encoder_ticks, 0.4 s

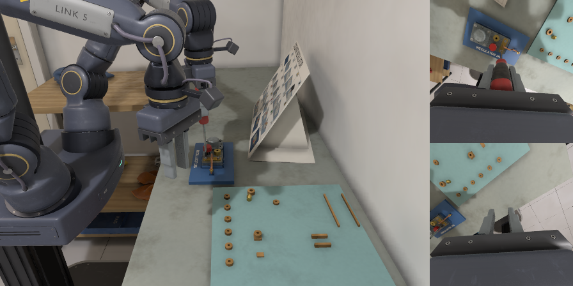R joints -23 10 -25 101 -17 70 33, 408 -276 1046, 0 0 -100, -49 -87 0, 26. L joints -13 35 31 89 -33 77 71, 436 14 1037, 0 0 -100, 31 -95 0, 29. Torso joints 504. Base. Camera 498 -761 1350, -4 88 -47, 100 2 -4
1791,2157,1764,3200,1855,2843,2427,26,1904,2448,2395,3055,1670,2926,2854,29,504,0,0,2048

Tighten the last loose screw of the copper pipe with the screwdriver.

1791,2157,1764,3200,1855,2843,2427,26,1854,2437,2317,3057,1709,2902,3244,1,504,0,0,2048
